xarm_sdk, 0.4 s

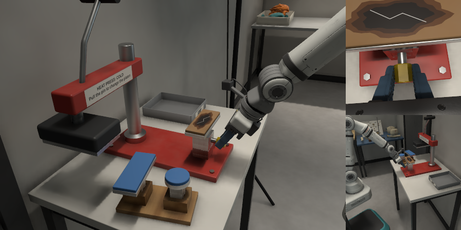R 503 -170 78, 48 -23 -85, -42 -91 1, 25. Camera 615 509 506, 3 -89 -45, -100 -2 -3
arm.set_servo_cartesian([503.1, -170.1, 78.3, 179.6, -32.2, -24.8])
arm.set_gripper_position(190)

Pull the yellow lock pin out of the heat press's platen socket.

arm.set_servo_cartesian([478.5, -158.6, 78.0, 179.6, -32.2, -24.8])
arm.set_gripper_position(3)
